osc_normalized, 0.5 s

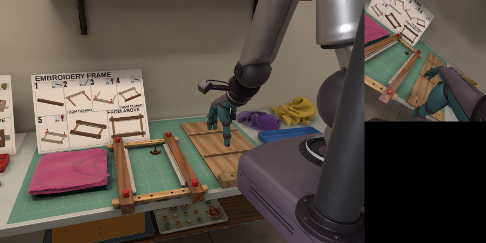R 374 73 191, 0 0 -100, 99 -11 0, 90, tips 15 -6 124, 24 99 126, 6 99 125, -10 40 66, -22 39 60. Base. Camera -244 441 538, 85 -35 -40, -37 -93 2

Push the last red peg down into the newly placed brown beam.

[-0.002, -0.012, 0.017, 0.000, 0.000, 0.000, -0.88, 0.000, 0.000, 0.000, 0.000, 0.000, 0.000, 0.000, 0.000, 0.000, 0.000, 0.000, 0.000, 0.000, 0.000, 0.000, 0.000, 0.000, 0.000]
